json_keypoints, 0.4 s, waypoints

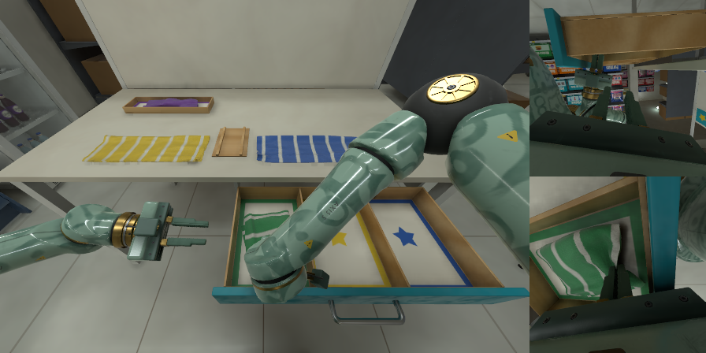R 378 -17 718, 27 -1 -96, -96 0 -27, 3. L 418 137 826, 7 -97 -23, 96 0 29, 26. Base. Head 0 46. Camera 234 0 1191, 70 0 -72, 0 -100 0
{"right": {"points": [346.1, -16.1, 833.5, 389.7, -17.1, 721.1, 367.2, -17.1, 714.8]}, "left": {"points": [409.7, 254.0, 854.0, 439.6, 137.4, 833.1, 395.9, 137.6, 819.8]}, "base": [0.0, 0.0, 0.000], "head": [-0.001, 0.797]}

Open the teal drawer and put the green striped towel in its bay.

{"right": {"points": [346.8, -17.4, 828.0, 388.1, -17.4, 714.8, 368.8, -17.4, 709.6]}, "left": {"points": [410.6, 256.0, 856.1, 440.5, 139.4, 835.3, 396.8, 139.6, 821.9]}, "base": [0.1, 0.2, 0.000]}
